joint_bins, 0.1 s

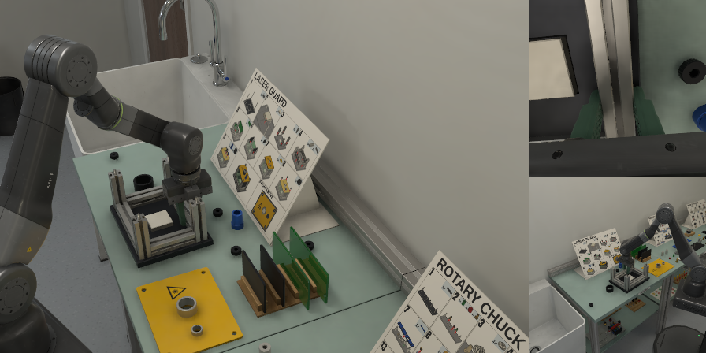R joints -11 43 87 0 50 -59, 563 30 912, 0 0 -100, 94 -35 0, 30. Torso joints 477. Base. Camera -224 -1004 1923, 59 58 -57, 69 -72 -1

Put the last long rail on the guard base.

128 128 128 128 128 128 0 128 128 128 128
